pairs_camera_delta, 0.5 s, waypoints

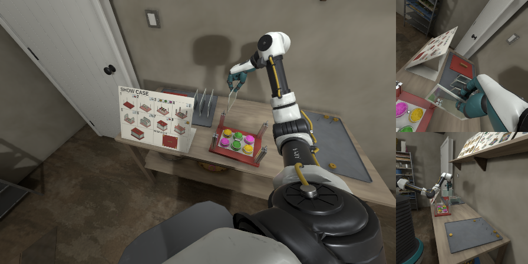R 175 -208 637, -1 65 76, -87 -38 31, 0, tips 15 39 124, 24 53 126, 7 54 126, -10 41 59, -22 41 53. Base. Camera 637, 1 -66 -75

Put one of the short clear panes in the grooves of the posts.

position x=+1 y=-1 z=+4 rotation rx=-0.1 ry=+0.1 rz=+0.0 thumb thumb_x=+0 thumb_y=+6 thumb_z=-2 index index_x=-1 index_y=-3 index_z=-2 middle middle_x=+0 middle_y=-3 middle_z=-1 ring ring_x=+0 ring_y=+0 ring_z=+0 little little_x=+0 little_y=+0 little_z=+0 | base forward=-7 left=+11 turn_left=-2.8
